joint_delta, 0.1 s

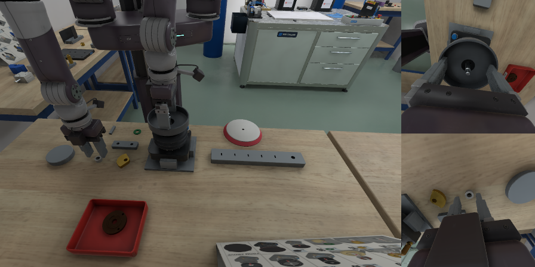R joints 14 39 56 79 3 6 3, 371 -267 38, 0 1 -100, -35 -94 -1, 37. L joints -31 36 32 84 0 27 -79, 411 -26 158, 0 0 -100, 94 -35 0, 92. Torso joints 878. Base. Camera 851 -71 499, -69 23 -68, 30 95 2

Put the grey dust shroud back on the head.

L499501502501500496501502 B500500500
